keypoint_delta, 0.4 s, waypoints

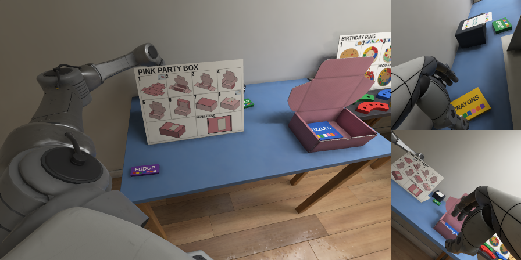R 535 254 76, -16 88 44, -31 -47 82, 48, tips 13 19 134, 25 83 135, 7 83 135, -11 84 131. L -95 476 744, 9 99 -9, -72 0 -69, 78, tips 11 -3 134, 25 -96 135, 7 -99 135, -11 -98 131. Base. Head 34 46. Camera 1341, 0 72 69, 100 0 0

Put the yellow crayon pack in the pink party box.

R500500500502503496499498504t500500500i500500500m500500500r500500500 L502540492503500504493502496t500496500i500502500m500504500r500502500 B500500500
